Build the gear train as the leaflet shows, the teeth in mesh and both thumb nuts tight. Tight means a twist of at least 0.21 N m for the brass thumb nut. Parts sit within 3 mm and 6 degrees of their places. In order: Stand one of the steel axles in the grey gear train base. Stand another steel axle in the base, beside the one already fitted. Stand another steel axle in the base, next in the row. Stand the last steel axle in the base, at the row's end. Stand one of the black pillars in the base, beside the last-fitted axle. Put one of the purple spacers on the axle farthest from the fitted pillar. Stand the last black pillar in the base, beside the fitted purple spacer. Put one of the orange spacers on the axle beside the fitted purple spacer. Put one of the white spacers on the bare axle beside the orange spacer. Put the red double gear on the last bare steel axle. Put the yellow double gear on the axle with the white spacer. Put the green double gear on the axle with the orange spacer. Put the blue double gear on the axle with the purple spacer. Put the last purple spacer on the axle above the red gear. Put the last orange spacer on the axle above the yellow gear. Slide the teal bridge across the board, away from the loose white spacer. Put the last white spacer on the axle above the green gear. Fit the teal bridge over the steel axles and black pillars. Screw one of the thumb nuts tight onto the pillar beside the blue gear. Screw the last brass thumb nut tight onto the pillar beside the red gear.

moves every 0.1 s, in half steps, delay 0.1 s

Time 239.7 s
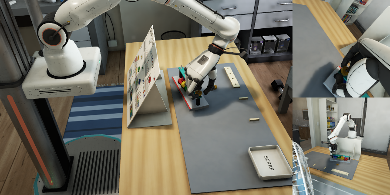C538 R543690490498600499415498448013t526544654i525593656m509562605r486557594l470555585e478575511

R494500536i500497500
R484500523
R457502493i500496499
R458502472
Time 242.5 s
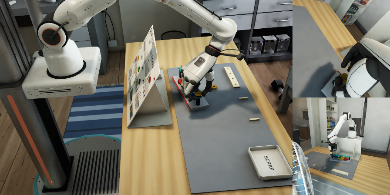C538 R540689485498600499415498448015t526540655i524591657m509562605r486557594l470555585e477572509

R503504527t499500500
R481504515t498498501
R483502509
hold
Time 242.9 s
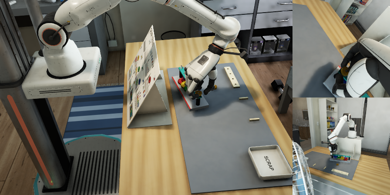C538 R543690489498600499415498448012t525543654i525592657m509562605r486557594l470555585e478575511

hold
hold
R492502514
R486502527
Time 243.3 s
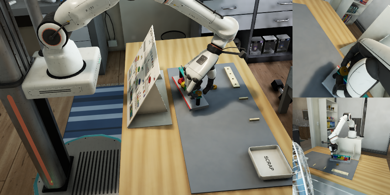C538 R542690490498600499415498447014t524542655i524592657m509562605r486557594l470555585e478574511

R489502536i500498499
R494502533i500497499
R475502504
R455502475i500496499
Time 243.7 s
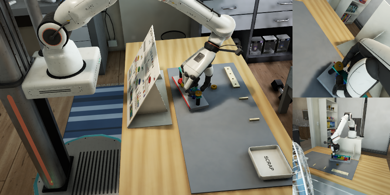C538 R540690496499600499415498448014t524542655i524592657m509562605r486557594l470555585e476571514

R473500467i500499500
R503500476i500501500
R515502478t501511496i500501500
R512504473t501510496
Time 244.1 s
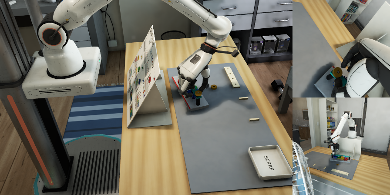C538 R537690491499600499415499448020t524536657i525591656m509562605r486557594l470555585e475569512

R504502466t502509497
R500502465t502510497
R519502491
R539500520t500509497
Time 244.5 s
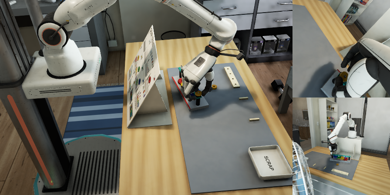C538 R540690485498600499415498448014t525542655i525591656m509562605r486557594l470555585e478574509

R522500529t500503499
R488502522t500496501
R474502522
R479498529t500495502
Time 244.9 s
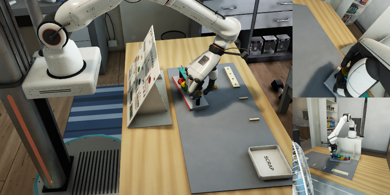C538 R543690489498600499415498448009t525547653i525592657m509562605r486557594l470555585e479575511

R490498534
R493500531
R473500505i500497499
R455500478i500497499
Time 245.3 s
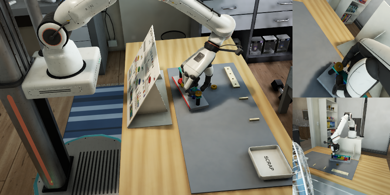C538 R540689495498600499415498448014t525542655i524593657m509562605r486557594l470555585e477572514

R475500468i500499500
R510502477
R523504475
R518502468t503503499
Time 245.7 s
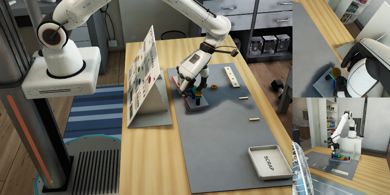C538 R536689492499600499415499447016t522539655i524591657m509562605r486557594l470555585e475569512

R505502462500502500500t504505499
R503502464t504507498
R522504491t502508497
R542502519t501506498
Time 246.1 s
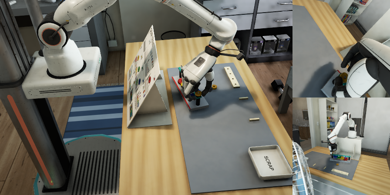C538 R540689485498600499415498448016t526539656i525591657m509562605r486557594l470555585e477572509

R522502529t499501500
R487504523t499498501
R474502522t498497501
R479500529i500501500
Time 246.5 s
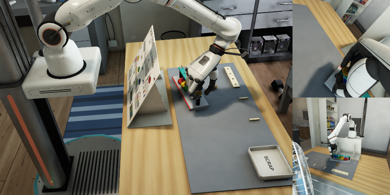C538 R543690489498600499415498448011t525544654i525591657m509562605r486557594l470555585e479576511

R489500536
R491500533i500498499
R469500507
R451502477i500497499
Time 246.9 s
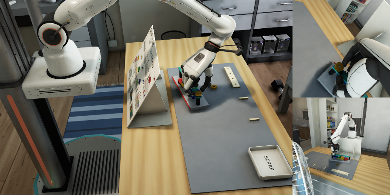C538 R540690495499600499415498448015t524542655i524594657m509562605r486557594l470555585e477573514

R473502470i500499500
R510502480
R524502476t503503499
R520502469
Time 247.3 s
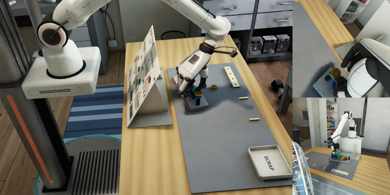C538 R536690492499600499415499448016t521539655i524591656m509562605r486557594l470555585e475569512

R508502461t506505499
R501502463t506507498
R521502489t504509497
R542502519t501508497
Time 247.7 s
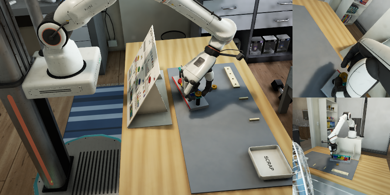C538 R539690485498600499415498448017t526538656i524591656m509562605r486557594l470555585e477572509

R524502530t499502499
R490504523t498498501
R475502521t498497501
R479500529t498498501
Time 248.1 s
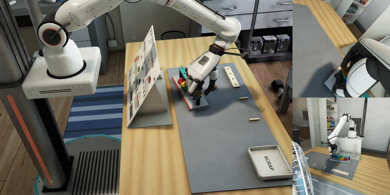C538 R543690489498600499415498448011t526544653i525591656m509562605r486557594l470555585e479576511

R489502536
R493502534
R473502508
R451500479
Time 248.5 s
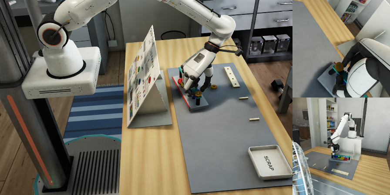C538 R540690496499600499415498448014t524542654i524592657m509562605r486557594l470555585e476571514

R459500476
R477502490
Rt500511496
Rt499513495
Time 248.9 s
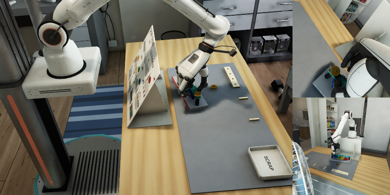C538 R535690493500600499415499448023t525533658i524591657m509562605r486557594l470555585e474567513

R491504495t499515495
R504504490t499518494
R516502482t500519494
R516502474t501519493
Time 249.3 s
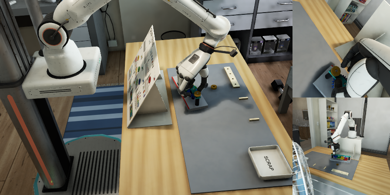C538 R536690493499600499415499448021t524534657i524591657m509562605r486557594l470555585e475568513

R513502468t501511496
R504500460t504510496
R500502459t506510496
R519504488
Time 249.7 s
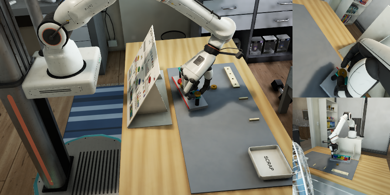C538 R539689486498600499415498448013t524542654i524591657m509562605r486557594l470555585e477572509

R539504520
R522502529t500498502
R488504522t499492504
R473502524t499491504
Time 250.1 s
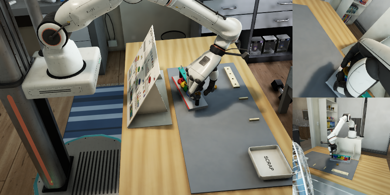C538 R544690488498600499415497448004t526551651i525592657m509562605r486557594l470555585e479577511

R477502533t499494502
R489502539t499497501
R494504536
R476502508i500495499
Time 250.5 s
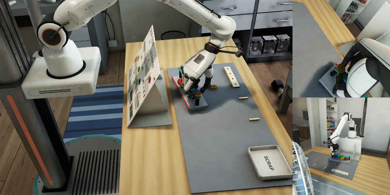C538 R540690494499600499415498448015t525542655i524595657m509562605r486557594l470555585e477573513

R455500478
R475500468
R506500476t500505498i500501500
R516502477t501509497i500501500
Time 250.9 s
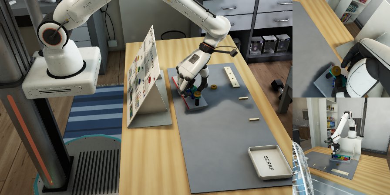C538 R536690492499600499415499448020t524535657i525590657m509562605r486557594l470555585e475568513

R513502471t501507497
R507502466t501506498
R504502466
R522500493t501506498
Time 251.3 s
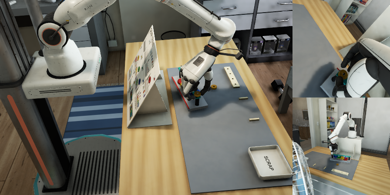C538 R539690487498600499415498448016t524540655i525591657m509562605r486557594l470555585e477572510

R541498524t501505498
R521500530t500499500
R488504522t500497501
R474504522
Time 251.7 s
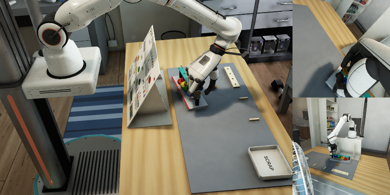C538 R544690488498600499415498448011t525545653i525592657m509562605r486557594l470555585e479577511

R476504532
R489502539
R494502536i500496499
R473502508i500495498
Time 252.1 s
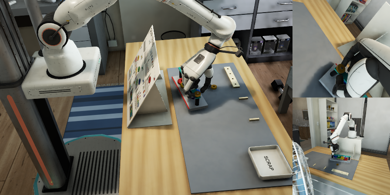C538 R540690493499600499415498448015t525542654i524595658m509562605r486557594l470555585e477573513

R455502478i501494498
R475500468i500498499
R510498480i500501500
R523500478
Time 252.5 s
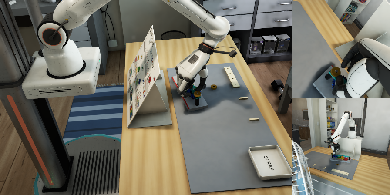C538 R535690492499600499415499448014t523541655i525590656m509562605r486557594l470555585e475568513

R520500469
R507502463t503503500
R503502467
R522502493t502505499
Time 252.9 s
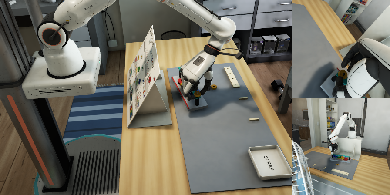C538 R539690487498600499415498448017t524539655i525592656m509562605r486557594l470555585e477571510

R543500521
R522502529t499500500
R488504522
R474502522t499499500
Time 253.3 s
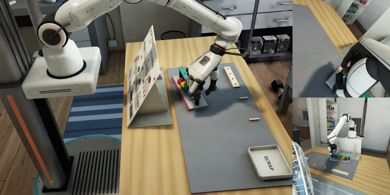C538 R544690488498600499415498448013t525543655i525592656m509562605r486557594l470555585e479575511

R477502531i499499501
R487502537
R495502538i500495500
R491500516i501494498
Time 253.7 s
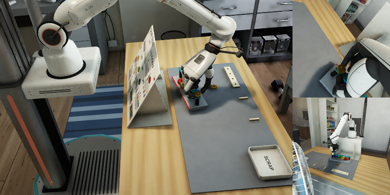C538 R540690493499600499415498448015t525542655i524596658m509562605r486557594l470555585e477573513

R486500492i501493497
R493500472
R503500467
R506500479
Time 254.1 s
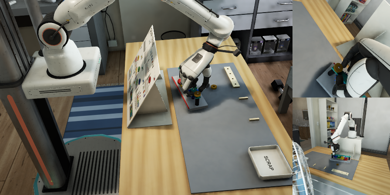C538 R539690493499600499415498448013t525542655i525590656m509562605r486557594l470555585e476571513

hold
hold
hold
R494502500
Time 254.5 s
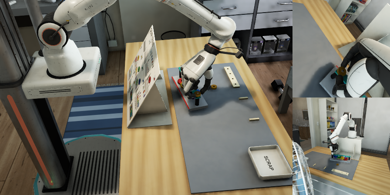C538 R540690490498600499415498448013t525542655i525591656m509562605r486557594l470555585e477572512

R492504500t500501500i500499500
Rt500503500i500501500
Rt500506498i501494498m500500499r500500498l500501498
Rt501513494i503487494m500500495r500500496l501500496
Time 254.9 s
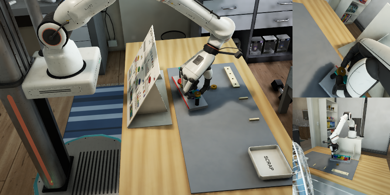C538 R539690490499600499415498448013t525542655i525590656m509562605r486557594l470555585e477571512

Rt501519491i503481491r500500496l501501496
Rm500500495r500500496l501501496
Rt501520492i503483492m500500496r500500496l501501496
Rm500500496r500501496
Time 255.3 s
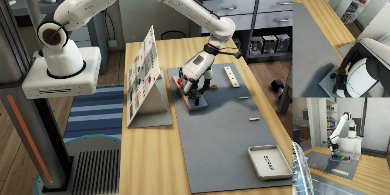C538 R539690490498600499414498448009t525544654i525587655m509562599r486557589l470556580e477572512

Rm500500496r500501496l500501497
Rm500500496r500501496l500501497
Rm500500496r500501496l500501497
Rm500500496r500501496l500501497
